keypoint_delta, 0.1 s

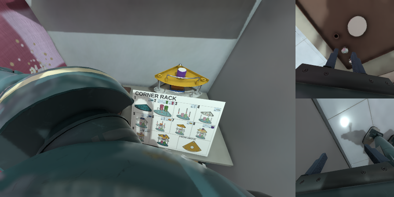R 236 945 -374, 3 100 -1, -94 3 34, 110. L -295 535 310, 0 100 0, 80 0 60, 38. Base. Head 52 46. Camera 1389, 0 72 70, 100 0 0

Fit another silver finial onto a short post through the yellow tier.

R500500500499500500499500500 L500505500 B500500500
